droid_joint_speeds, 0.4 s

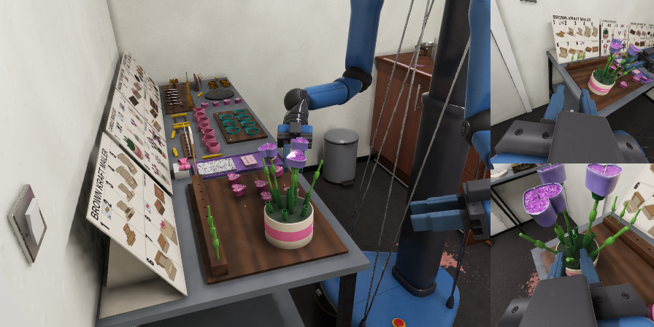R joints -21 -3 101 41 -53 -51, 493 69 175, 44 73 -52, 87 -50 3, 28. L joints 60 12 90 73 -106 -82, 451 450 256, 70 -63 -34, -67 -74 0, 30. Torso joints 832. Base. Camera 899 829 660, -30 -83 -48, -93 37 -6

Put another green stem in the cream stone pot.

[0.06, -0.07, 0.12, 0.02, -0.08, -0.01, 0.70, 0.00, 0.00, 0.00, 0.00, 0.00, 0.00, 0.68, 0.000, 0.000, 0.000, 0.000]
